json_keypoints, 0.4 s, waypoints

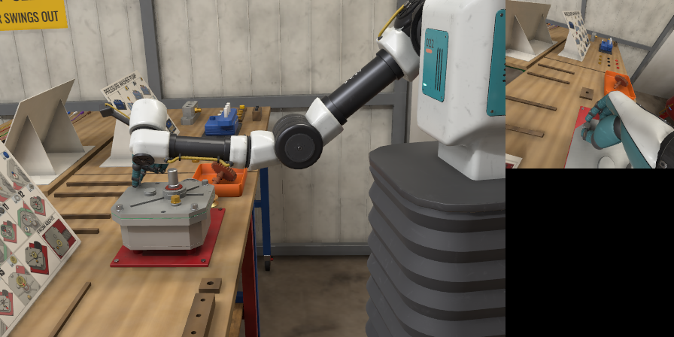R 617 -381 1018, 38 -13 -92, -33 -95 0, 6, tips 14 32 125, 17 62 125, 6 45 63, -10 42 56, -22 42 51. Base. Camera 444 833 1442, -8 -94 -32, -99 10 -4
{"arm": {"points": [571.5, -365.9, 1127.8, 621.5, -369.0, 1018.0, 613.0, -393.8, 1017.9], "thumb": [13.8, 32.3, 124.6], "index": [16.9, 62.1, 125.5], "middle": [6.3, 44.9, 62.6], "ring": [-10.3, 41.9, 56.3], "little": [-22.0, 41.6, 50.9]}, "base": [0.0, 0.0, 0.000]}

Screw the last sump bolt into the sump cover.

{"arm": {"points": [584.2, -397.7, 1132.5, 609.8, -369.2, 1017.6, 623.0, -398.2, 1017.8], "thumb": [15.0, 28.1, 124.6], "index": [16.4, 65.2, 125.6], "middle": [6.3, 44.0, 72.0], "ring": [-10.3, 39.9, 64.9], "little": [-21.0, 38.8, 58.8]}, "base": [-0.1, -0.1, 0.000]}
